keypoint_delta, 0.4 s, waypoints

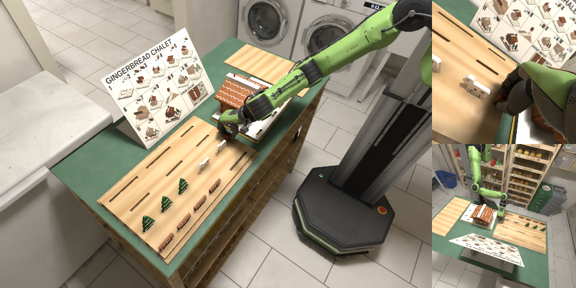R 40 793 674, 0 100 0, -79 0 61, 15, tips 15 33 124, 23 64 125, 6 63 125, -10 40 62. Base. Camera 836, -1 78 62, 100 1 0

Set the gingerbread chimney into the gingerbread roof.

R500490500488501509511501491t501511497i499496499m500494498r500501495 B500500500
